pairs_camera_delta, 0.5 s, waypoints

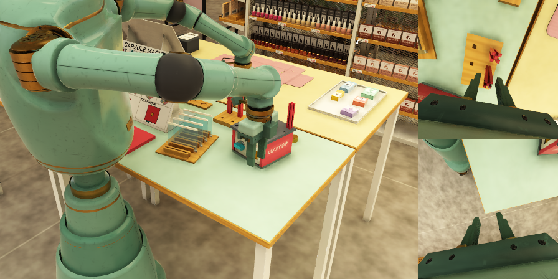R 122 47 1095, 0 86 52, 65 -40 65, 37. L 127 -164 1678, 0 85 52, 61 -42 68, 34. Base. Camera 831, 0 -85 -52

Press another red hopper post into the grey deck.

R: position x=+0 y=+0 z=+0 | L: position x=+0 y=+4 z=+2 rotation rx=-0.4 ry=+0.2 rz=-0.4 grip=-34 | base forward=+0 left=+0 turn_left=+0.0
